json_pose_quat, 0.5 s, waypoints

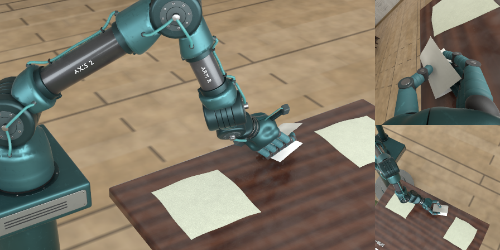R 682 -173 792, 82 17 -55, -11 -89 -45, 19, tips 0 -20 144, 35 18 146, 12 18 147, -12 18 146, -35 18 147. Camera -293 -1259 1730, 45 72 -53, 85 -53 1
{"arm": {"position": [0.682, -0.173, 0.792], "rotation": [0.180, -0.866, 0.155, -0.440], "gripper": 0.019, "thumb": [0.000, -0.020, 0.144], "index": [0.035, 0.018, 0.146], "middle": [0.012, 0.018, 0.147], "ring": [-0.012, 0.018, 0.146], "little": [-0.035, 0.018, 0.147]}}

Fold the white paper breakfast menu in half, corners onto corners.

{"arm": {"position": [0.690, -0.178, 0.791], "rotation": [0.093, -0.891, 0.070, -0.440], "gripper": 0.029, "thumb": [0.000, -0.024, 0.144], "index": [0.035, 0.023, 0.146], "middle": [0.012, 0.023, 0.147], "ring": [-0.012, 0.023, 0.147], "little": [-0.035, 0.022, 0.146]}}
